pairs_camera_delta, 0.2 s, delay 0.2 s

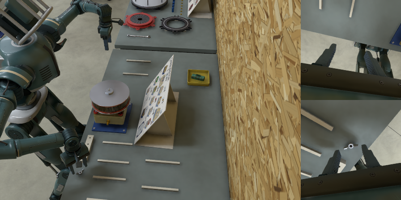R -319 302 1368, 1 73 69, -79 43 -44, 52. L -242 -320 1758, 1 73 68, -10 68 -72, 70. Base. Camera 2019, -1 -73 -68

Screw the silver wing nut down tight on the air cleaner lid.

R: position x=+0 y=+4 z=+2 rotation rx=+0.0 ry=+0.1 rz=+0.1 | L: position x=+0 y=+0 z=+0 rotation rx=+0.1 ry=+0.0 rz=+0.0 | base forward=+0 left=+0 turn_left=+0.0
